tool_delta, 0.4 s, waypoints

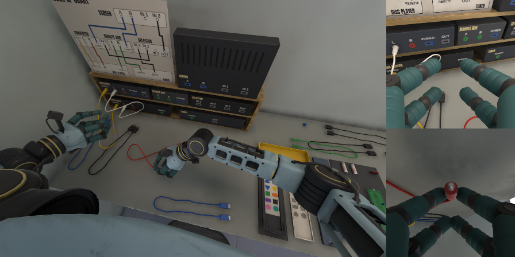R -123 572 229, -67 74 -6, 9 0 -100, 7, tips 19 -11 131, 19 13 131, -19 6 130, -19 -6 131. L -299 407 324, 43 31 85, 89 0 -46, 20, tips 19 18 131, 19 -18 131, -19 -18 131, -19 19 131. Base. Head 17 54. Camera 1422, 0 81 58, 100 0 0

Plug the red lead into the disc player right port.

R512501498500500500493t500504499i501492497m500494498r500506498 L500500500500500500499t500500500i500500500m500499500r500500500 B500500500
